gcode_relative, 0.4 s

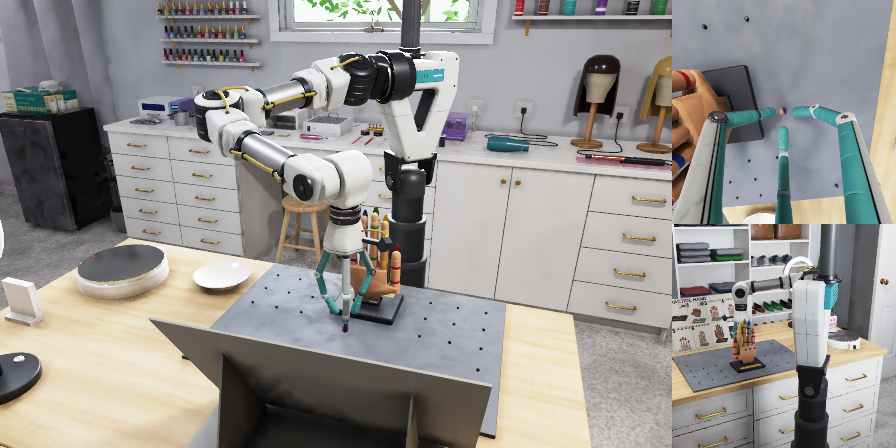R 438 -433 56, 0 0 -100, 11 -99 0, 28, tips 0 -21 199, 18 10 199, -18 10 199. Base. Camera 1187 -799 611, -83 39 -40, 42 91 -1

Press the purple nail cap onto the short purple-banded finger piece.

G91 G1 X0.0 Y-0.1 Z-26.2 A0.0 B0.0 C-0.5 S18.2
M100 (thumb) 0.0 8.1 0.0
M100 (index) -3.4 -1.5 0.0
M100 (middle) 6.3 -2.8 0.1
